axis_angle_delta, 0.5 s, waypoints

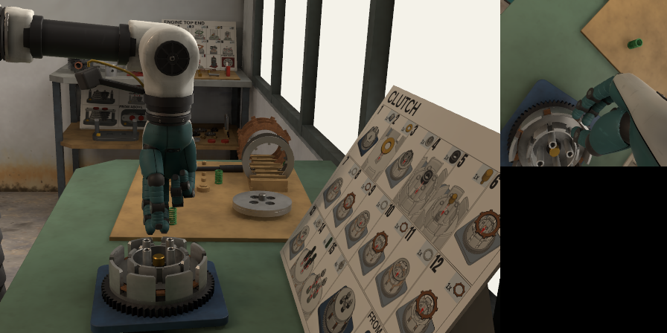R 301 -651 883, -18 -54 -82, 25 78 -57, 8, tips 15 36 124, 24 59 126, 6 58 125, -10 40 62, -22 39 55. Base. Camera 57 -1351 1175, 46 84 -28, 88 -47 4

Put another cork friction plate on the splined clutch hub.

position: 0.4 0.2 1.6; rotation: 0.93 -0.34 -0.11 12.6; gripper: 0.8; thumb: 0.0 0.0 0.0; index: 0.0 0.0 0.0; middle: 0.0 0.0 0.0; ring: 0.0 0.0 0.3; little: 0.0 0.0 0.4
base: 0.0 0.0 0.0
